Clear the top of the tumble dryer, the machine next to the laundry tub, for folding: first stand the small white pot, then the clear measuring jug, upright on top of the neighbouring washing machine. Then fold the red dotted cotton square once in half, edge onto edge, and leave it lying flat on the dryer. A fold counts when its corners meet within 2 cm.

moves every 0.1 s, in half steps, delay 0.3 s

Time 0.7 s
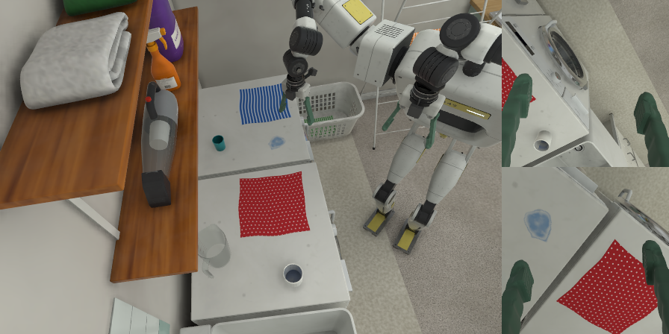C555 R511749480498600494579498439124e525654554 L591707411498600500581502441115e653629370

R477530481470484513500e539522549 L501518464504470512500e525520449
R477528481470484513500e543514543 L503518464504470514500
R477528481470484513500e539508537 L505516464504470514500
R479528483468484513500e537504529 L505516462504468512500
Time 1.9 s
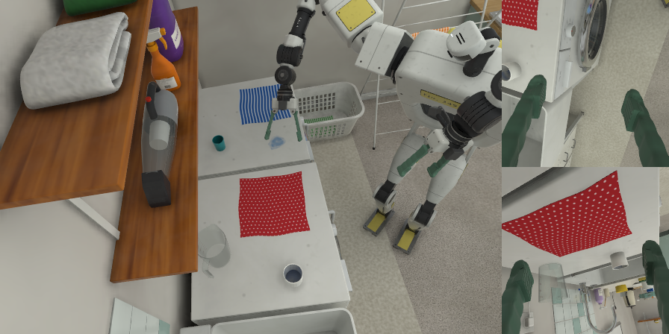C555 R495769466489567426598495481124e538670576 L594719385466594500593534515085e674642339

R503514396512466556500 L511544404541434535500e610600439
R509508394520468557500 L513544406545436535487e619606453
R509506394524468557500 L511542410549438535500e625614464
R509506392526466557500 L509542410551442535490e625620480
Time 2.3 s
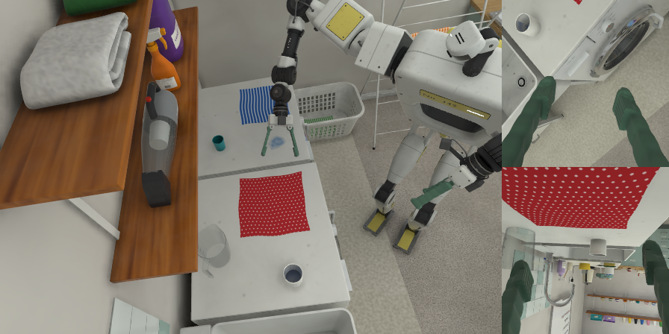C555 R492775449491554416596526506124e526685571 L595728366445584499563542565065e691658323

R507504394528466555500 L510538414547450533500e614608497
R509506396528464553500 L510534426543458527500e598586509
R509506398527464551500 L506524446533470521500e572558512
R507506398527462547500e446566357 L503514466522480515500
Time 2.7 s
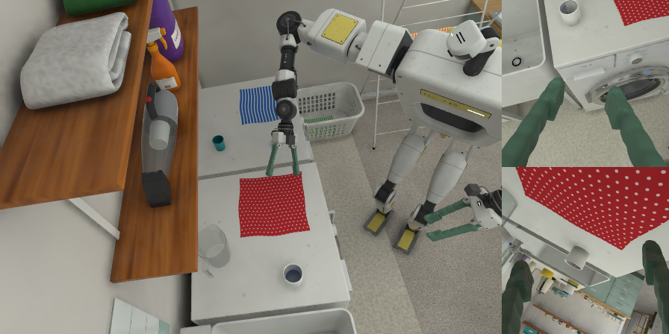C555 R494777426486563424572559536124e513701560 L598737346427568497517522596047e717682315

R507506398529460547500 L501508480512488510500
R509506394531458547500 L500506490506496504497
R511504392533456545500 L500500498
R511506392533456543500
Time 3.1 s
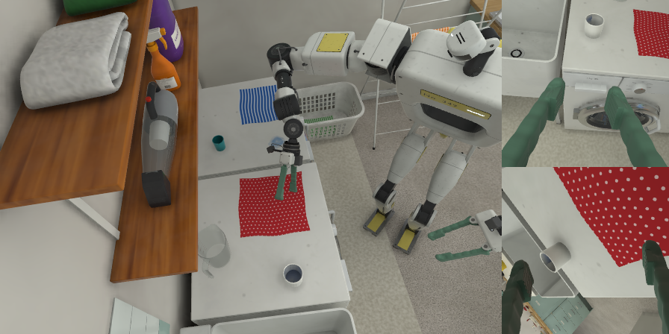C555 R495778404482571432534569564124e501719535 L599742336419558495495501600047e733696317

R511508394533454543500
R509506394533452541500
R511506394533452537500e526454347
R511508394535452535500e536434351
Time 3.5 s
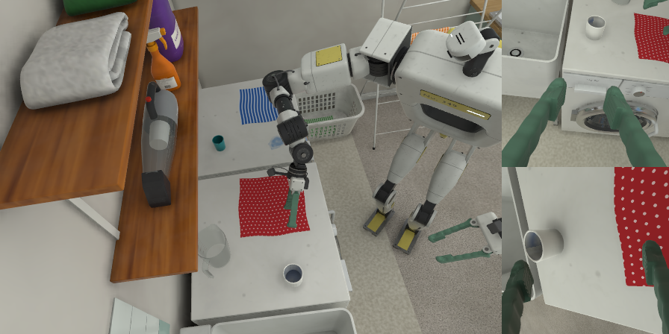C555 R497779381477579443487555582124e495723499 L599742335418558496495500600044e734697318

R507508396533452535500e548444361
R505516404531454529500e560464370
R502522418527462523500e561478394 L500500500
R498530436519472517500e554488418
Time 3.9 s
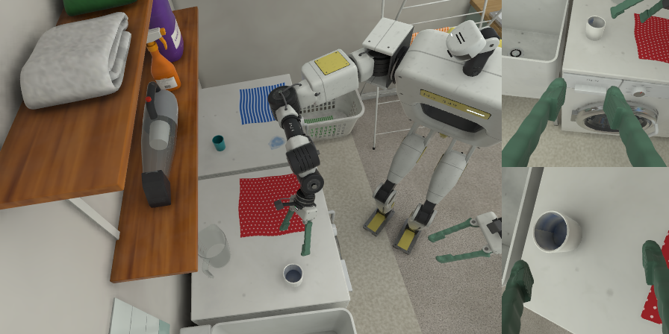C555 R499780358473585455445525580124e500715466 L599742335418558496495500600044e734697318

R495534456510482510500
R493530476504492504500
R494522492
hold
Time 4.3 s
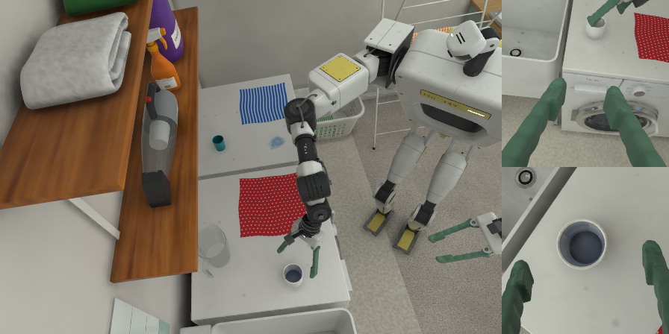C555 R500785342470588464424501565124e513709443 L599743335418558496495500600044e734697318

hold
hold
R496510498
R494522496
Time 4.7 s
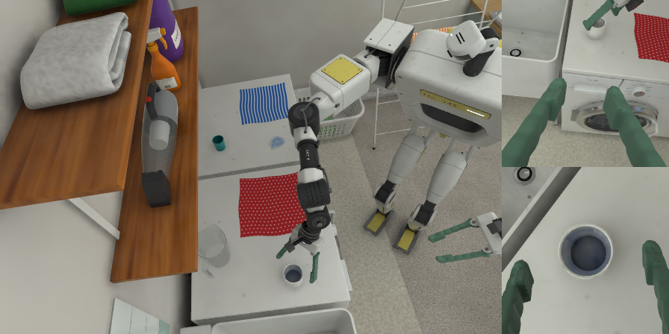C555 R499788340470588464423500563124e516710439 L599742335418558496495500600044e735697318

R490536492
R488546488
R488550486
R488546486498500500500
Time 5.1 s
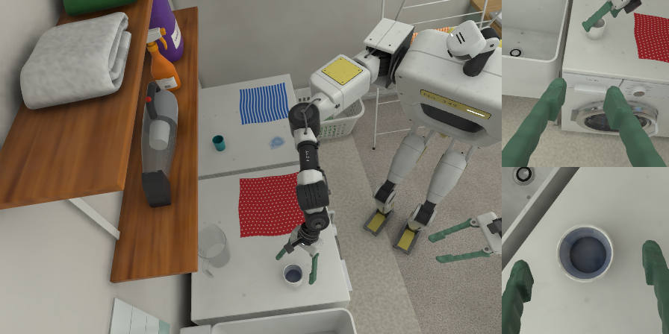C555 R498791339470588464423500564124e516711439 L599743335418558496495500600044e735697318

R490534490
R496520494
R500510498
R500504500
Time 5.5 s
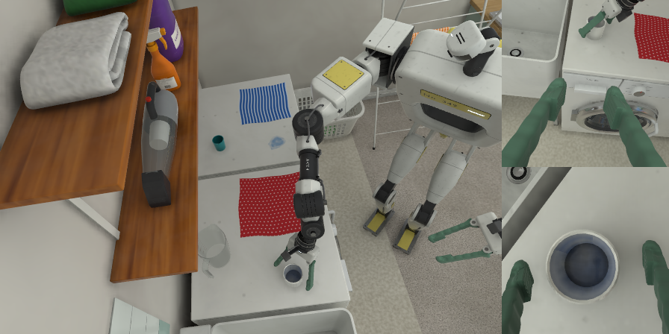C555 R495801336470588464423500564124e519716436 L599743335418558496495500600044e734697318

hold
R498500500500500500460
R498500500500500500460
R500500500500500500460
R500500500500500500460
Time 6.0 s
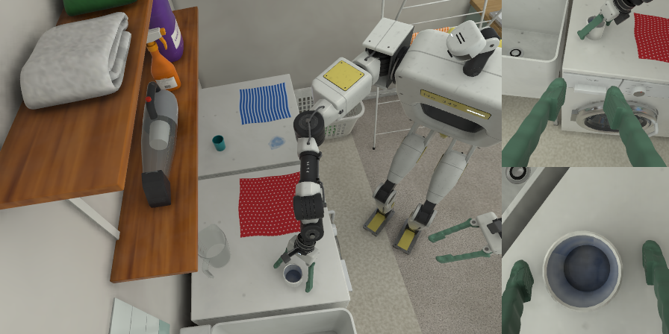C555 R495803336470588463423500564124e520718436 L599742335418558496495500600044e735697318

R500500500500500500460
R500500500500500500460
R500500500500500500460
R500500500500502500460
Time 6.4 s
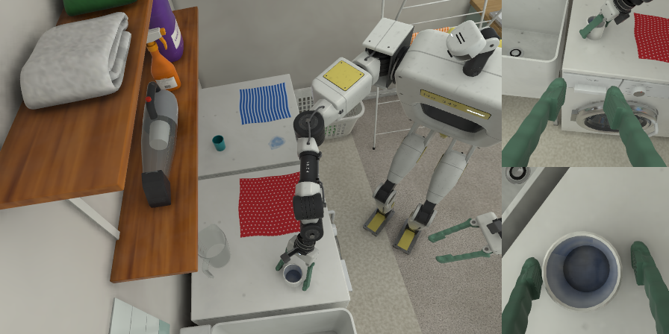C555 R495803336470588463423500564093e520718436 L599743335418558496495500600044e735697318

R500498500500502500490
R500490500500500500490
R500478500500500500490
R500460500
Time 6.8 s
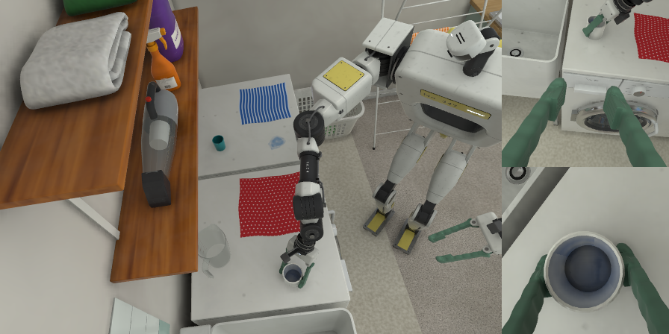C555 R495803336470588463423501564066e520718436 L599743335418558496495500600044e735697318

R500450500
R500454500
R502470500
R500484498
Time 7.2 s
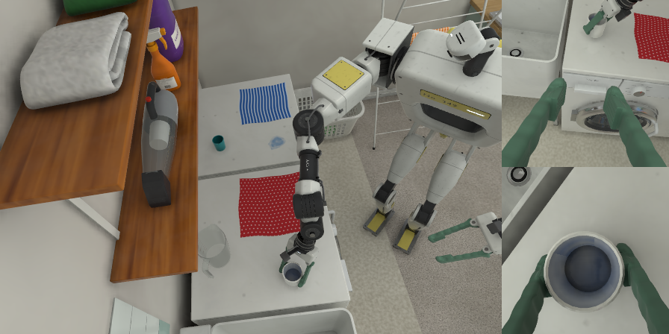C555 R495799336470588464423501564067e519715436 L599743335418558496495500600044e735697318

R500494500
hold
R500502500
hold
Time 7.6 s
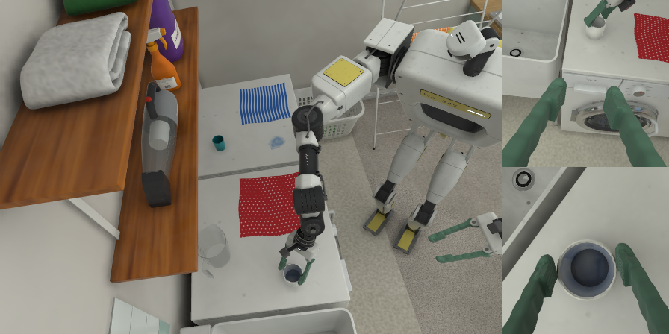C555 R495791336470588464423501564068e519711436 L599742335418558496495500600044e735697318

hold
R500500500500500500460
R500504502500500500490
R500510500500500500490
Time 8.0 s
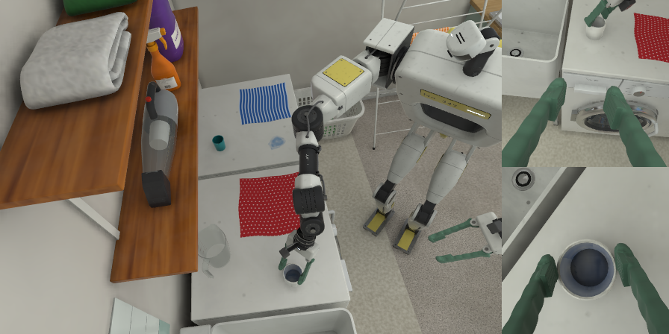C555 R495791336470588464423501564064e519711436 L599743335418558496495500600044e735697318

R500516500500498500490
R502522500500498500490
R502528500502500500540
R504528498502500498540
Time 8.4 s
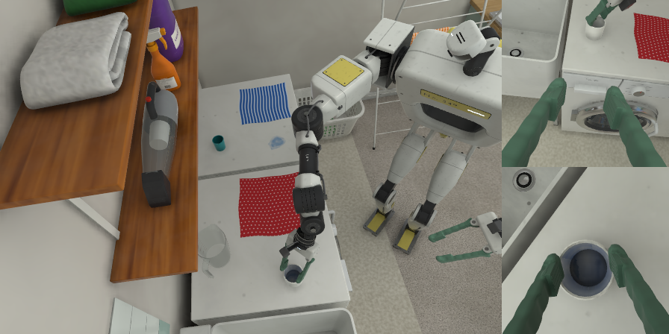C555 R495791336470588463423501564052e519711436 L599742335418558496495500600044e735697318

R504528498500500496540
R504526498500500496540
R500528500500500496540
R498524500500500496540
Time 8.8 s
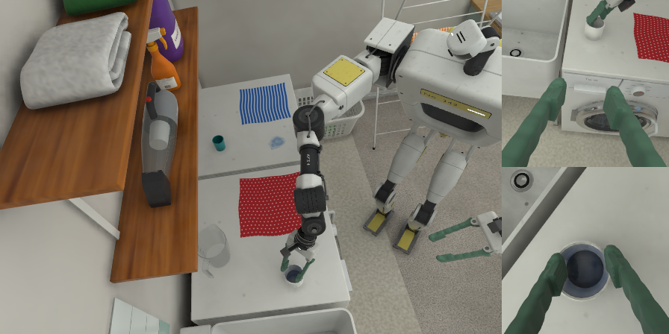C555 R495791336468588464423499564046e519711435 L599742335418558496495500600044e734697318

R494508502500500500540
R500500500498500500530
hold
R500498500
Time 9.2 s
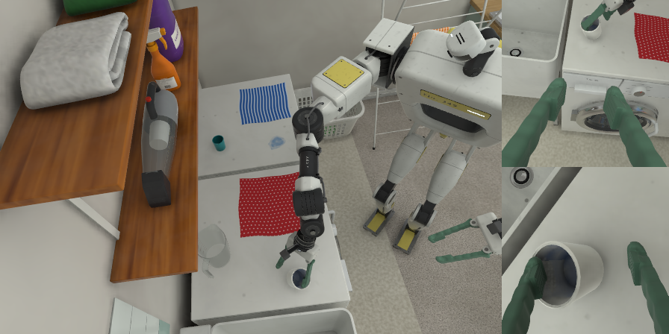C555 R495795336470588464423500564100e519713436 L599743335418558496495500600044e735697318

hold
hold
hold
hold
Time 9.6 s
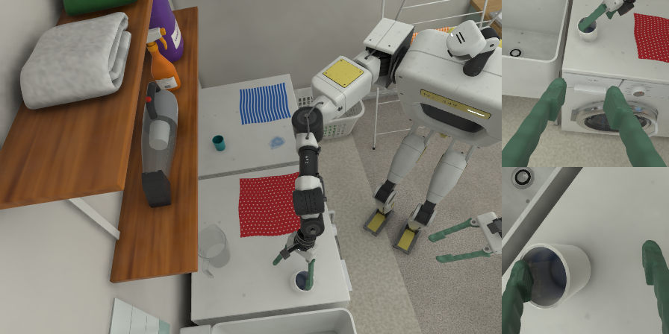C555 R495794336470588463423501564123e519713436 L599742335418558496495500600044e735697318

hold
hold
R504492502
R510482504500496500500
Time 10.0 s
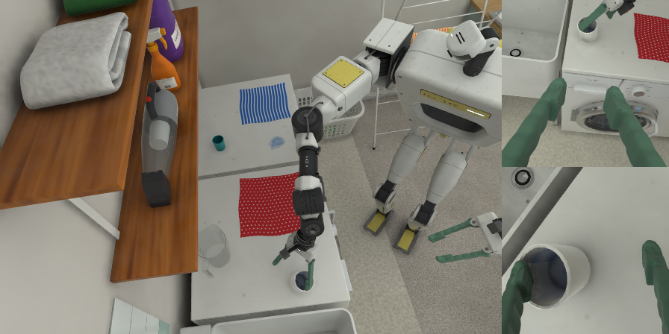C555 R495794336470588463423501564123e519713436 L599742335418558496495500600044e735697318

R524468501502488500500
R536460501502482502500
R546464495500476502500
R548476491502472500500
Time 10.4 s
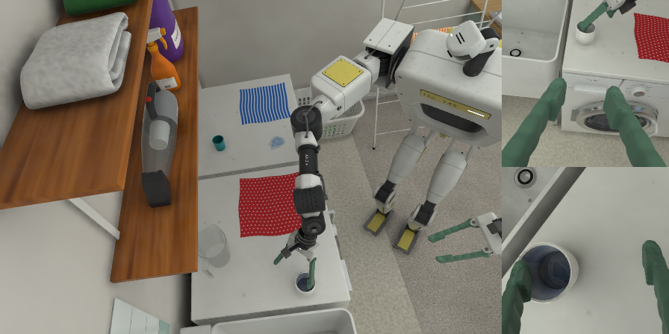C555 R497792336471588463422501562123e518712437 L599743335418558496495500600044e735697318

R538492485502474498500
R526506483500482500500
R512518488500490500500
R504516492
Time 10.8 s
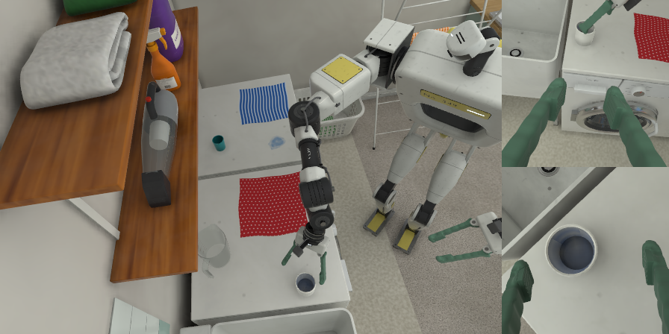C555 R506785335477588459412499547123e516709439 L599742335418558496495500600044e735697318

R498510496
hold
hold
hold
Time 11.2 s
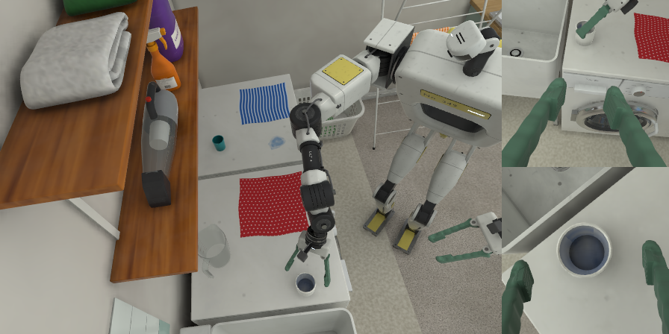C555 R508788332480588458409499541123e517710437 L599743335418558496495500600044e735697318

R498508498
R498520494
R496536488
R494546484
R491550482
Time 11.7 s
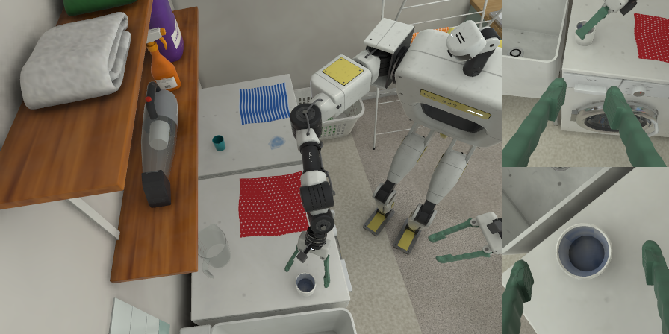C555 R508789332480588457409499542123e518710437 L599742335418558496495500600044e735697318

R491544482
R494532488
R498520494
hold
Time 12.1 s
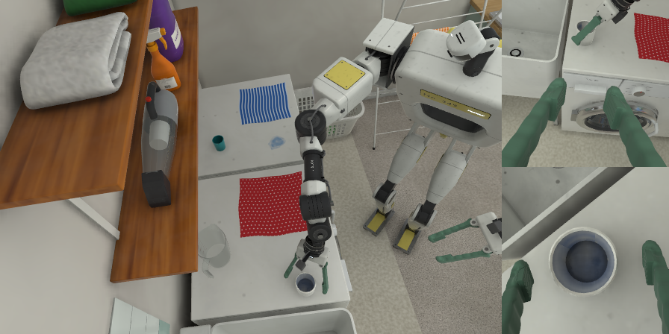C555 R506799329480588458409500542123e521715434 L599743335418558496495500600044e734697318

R500504500
R500500498500500498500
R500500500500500498460
R500500500500500500460
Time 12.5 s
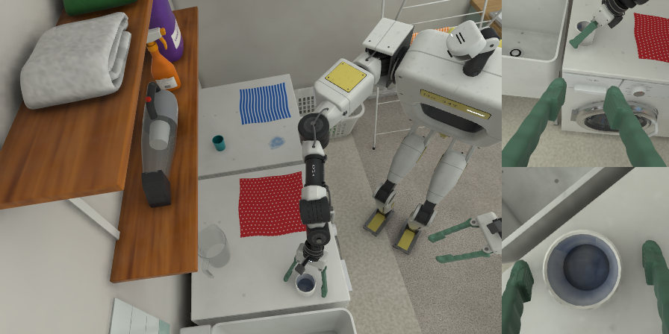C555 R506802327480588458409499542123e524717432 L599742335418558496495500600044e734697318

R500500500500500500460
hold
R500500500500500500460
R500500500500500500460
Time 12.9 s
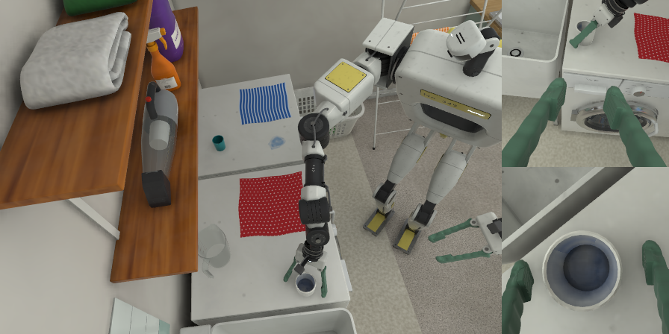C555 R506803327481588458409500542120e524717432 L599743335418558496495500600044e735697318

R500500500500500500460
R500500500500500500460
R500500500500500500490
R500500500500500500490
